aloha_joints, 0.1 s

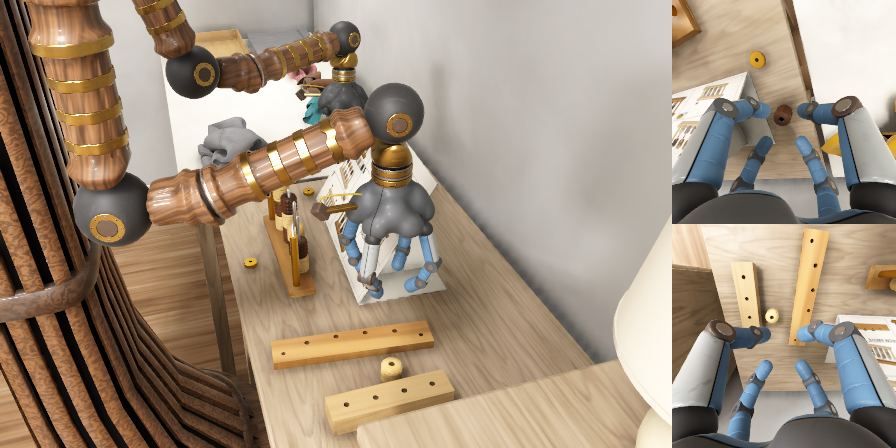R joints 4 -8 6 120 1 -112 -54, 458 -309 212, 0 0 -100, 71 70 0, 58, tips 0 -39 178, 39 0 179, 0 39 178, -40 0 178. L joints -20 13 46 84 -2 -101 -88, 575 347 99, -7 -18 -98, -45 88 -13, 59, tips 0 39 178, 39 -1 179, 0 -40 179, -39 0 179. Torso joints 626. Base. Camera 176 -1028 836, 22 80 -56, 96 -27 -2
[-0.351, 0.232, 0.800, 1.466, -0.033, -1.762, -1.535, 0.30, 0.000, 0.039, 0.178, 0.039, -0.001, 0.179, 0.000, -0.040, 0.179, -0.039, 0.000, 0.179, 0.072, -0.132, 0.099, 2.099, 0.018, -1.960, -0.946, 0.30, 0.000, -0.039, 0.178, 0.039, 0.000, 0.179, 0.000, 0.039, 0.178, -0.040, 0.000, 0.178, 0.626, 0.000, 0.000, 0.000]

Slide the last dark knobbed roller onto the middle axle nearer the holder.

[-0.363, 0.246, 0.781, 1.401, -0.044, -1.693, -1.521, 0.30, 0.000, 0.039, 0.178, 0.039, -0.001, 0.179, 0.000, -0.040, 0.179, -0.040, 0.000, 0.179, 0.073, -0.134, 0.099, 2.101, 0.019, -1.961, -0.946, 0.30, 0.000, -0.039, 0.178, 0.039, 0.000, 0.179, 0.000, 0.039, 0.178, -0.040, 0.000, 0.179, 0.626, 0.000, 0.000, 0.000]
